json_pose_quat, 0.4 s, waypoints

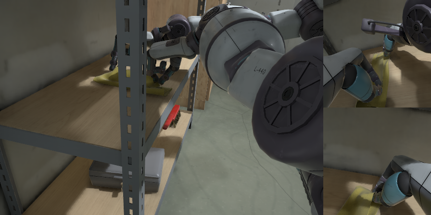R 727 -234 489, 40 39 -83, 92 -16 36, 0, tips 19 47 154, 25 63 155, 9 56 79. L 557 -187 486, 25 -25 -94, -96 -22 -20, 0, tips 21 -48 152, 26 -65 154, 9 -56 78. Camera 359 517 757, 22 -86 -45, -96 -27 4
{"right": {"position": [0.727, -0.234, 0.489], "rotation": [0.008, -0.704, -0.649, -0.289], "gripper": 0.000, "thumb": [0.019, 0.047, 0.154], "index": [0.025, 0.063, 0.155], "middle": [0.009, 0.056, 0.079]}, "left": {"position": [0.557, -0.187, 0.486], "rotation": [0.019, 0.759, -0.626, 0.179], "gripper": 0.000, "thumb": [0.021, -0.048, 0.152], "index": [0.026, -0.065, 0.154], "middle": [0.009, -0.056, 0.078]}}

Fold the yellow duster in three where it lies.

{"right": {"position": [0.728, -0.236, 0.487], "rotation": [0.007, -0.705, -0.647, -0.289], "thumb": [0.023, 0.068, 0.147], "index": [0.028, 0.045, 0.148]}, "left": {"position": [0.557, -0.189, 0.484], "rotation": [0.018, 0.759, -0.627, 0.177], "thumb": [0.023, -0.060, 0.148], "index": [0.027, -0.053, 0.149], "middle": [0.009, -0.056, 0.079]}}
